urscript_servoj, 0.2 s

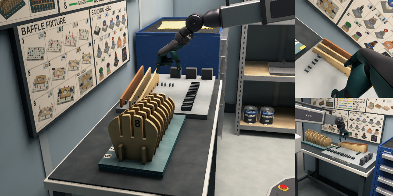R joints 5 80 121 -1 -43 3, 751 -54 147, 0 0 -100, 99 -13 0, 41, tips 15 7 122, 15 88 122, 6 37 87, -9 31 78, -18 32 70. Torso joints 687. Base. Camera 625 1204 518, 16 -92 -36, -99 -15 -4
servoj([0.0948, 1.3972, 0.121, -0.0257, -0.7523, 0.0504])
rq_move(143)
set_thumb([0.015, 0.007, 0.122])
set_index([0.015, 0.088, 0.122])
set_middle([0.006, 0.037, 0.087])
set_ring([-0.009, 0.031, 0.078])
set_little([-0.018, 0.032, 0.070])
set_torso([0.687])
set_base([0.000, 0.000, 0.0000])

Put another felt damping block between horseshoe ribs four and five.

servoj([0.1749, 1.3979, 0.124, 0.0415, -0.7502, -0.0681])
set_middle([0.006, 0.037, 0.088])
set_little([-0.018, 0.033, 0.071])
set_base([0.000, 0.000, -0.0001])
